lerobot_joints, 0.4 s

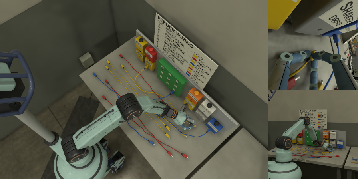R joints 23 51 93 67 -42 31, 542 -423 21, 29 -82 -50, -73 -52 43, 8, tips 0 -15 144, 5 3 140, -11 9 144. Torso joints 280. Base. Camera 96 -373 1343, 28 28 -92, 63 -78 -5
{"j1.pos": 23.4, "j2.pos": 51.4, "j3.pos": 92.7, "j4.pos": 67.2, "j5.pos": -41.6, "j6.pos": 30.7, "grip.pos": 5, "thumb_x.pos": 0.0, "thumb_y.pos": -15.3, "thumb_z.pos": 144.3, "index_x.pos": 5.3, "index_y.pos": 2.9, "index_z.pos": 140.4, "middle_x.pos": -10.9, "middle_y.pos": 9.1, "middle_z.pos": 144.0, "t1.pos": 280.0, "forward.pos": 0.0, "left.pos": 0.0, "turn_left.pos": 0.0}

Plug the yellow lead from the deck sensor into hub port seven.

{"j1.pos": 23.5, "j2.pos": 46.8, "j3.pos": 94.4, "j4.pos": 70.0, "j5.pos": -40.4, "j6.pos": 26.8, "grip.pos": 0, "thumb_x.pos": 0.0, "thumb_y.pos": -5.4, "thumb_z.pos": 140.3, "index_x.pos": 1.3, "index_y.pos": 0.9, "index_z.pos": 138.4, "middle_x.pos": -0.9, "middle_y.pos": -1.9, "middle_z.pos": 138.0, "t1.pos": 280.0, "forward.pos": 0.0, "left.pos": 0.0, "turn_left.pos": 0.0}
